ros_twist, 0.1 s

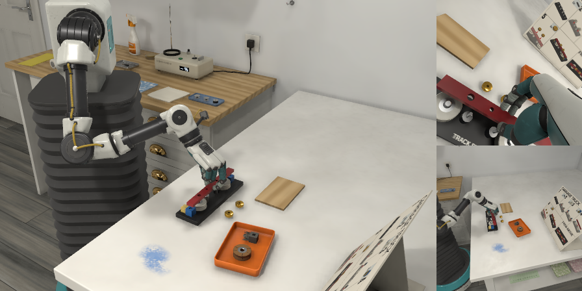R 400 -391 83, 0 0 -100, 82 -57 0, 16, tips 15 28 125, 24 59 126, 6 60 125, -10 43 56, -22 42 51. Base. Camera 364 -1542 825, 4 88 -47, 100 -4 1

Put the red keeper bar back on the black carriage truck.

twist: {linear: {x: -0.012, y: 0.082, z: -0.001}, angular: {x: 0.00, y: 0.00, z: 0.00}}
gripper: {position: 0.002}
thumb: {thumb_x: 0.000, thumb_y: 0.000, thumb_z: 0.000}
index: {index_x: 0.000, index_y: 0.000, index_z: 0.000}
middle: {middle_x: 0.000, middle_y: 0.000, middle_z: 0.000}
ring: {ring_x: 0.000, ring_y: 0.000, ring_z: 0.000}
little: {little_x: 0.000, little_y: 0.000, little_z: 0.000}
cmd_vel: {linear: {x: 0.000, y: 0.000}, angular: {z: 0.00}}
